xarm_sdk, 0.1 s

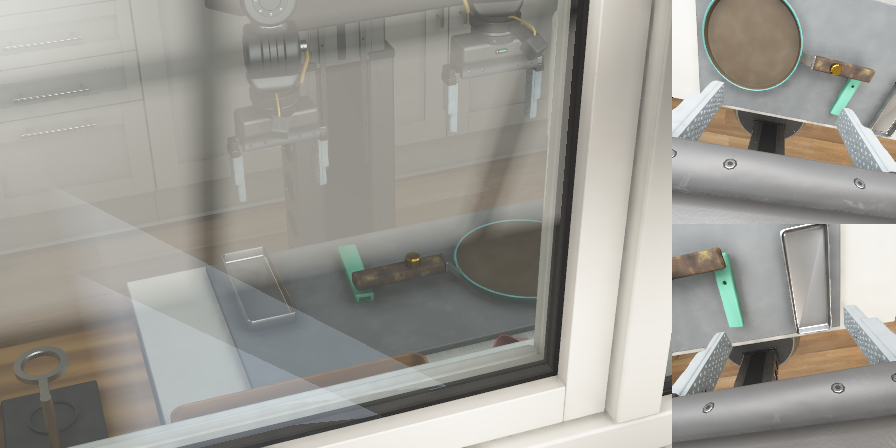R 454 -268 204, 0 0 -100, 3 -100 0, 110. L 527 25 289, 0 0 -100, -2 -100 0, 110. Camera 1812 -612 1003, -81 25 -53, 32 95 -4
right.set_servo_cartesian([454.1, -268.4, 203.9, 179.9, 0.1, 1.5])
right.set_gripper_position(850)
left.set_servo_cartesian([526.9, 24.6, 289.4, 180.0, 0.0, -1.3])
left.set_gripper_position(850)

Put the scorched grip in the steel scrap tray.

right.set_servo_cartesian([453.5, -269.9, 204.3, 179.9, 0.1, 1.2])
left.set_servo_cartesian([527.7, 2.7, 289.1, 180.0, 0.0, -3.7])
